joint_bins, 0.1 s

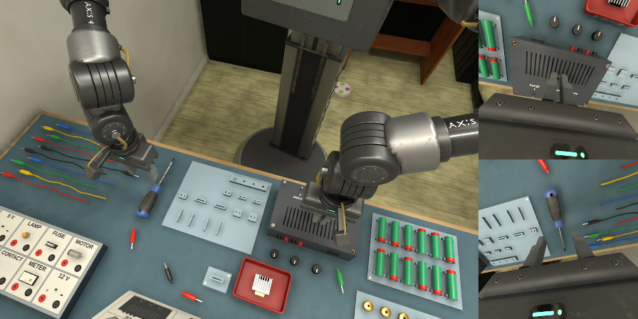R joints 99 13 -125 73 -61 17 -40, 614 -185 119, 0 0 -100, 20 -98 0, 51. L joints 96 32 -115 105 -67 -1 -7, 500 243 108, 0 0 -100, 20 -98 0, 8. Torso joints 777. Base. Camera 777 200 719, -45 -28 -85, -50 86 -2

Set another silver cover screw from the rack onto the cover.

128 128 128 128 128 128 128 117 131 132 123 127 132 130 123 12 128 128 128 128
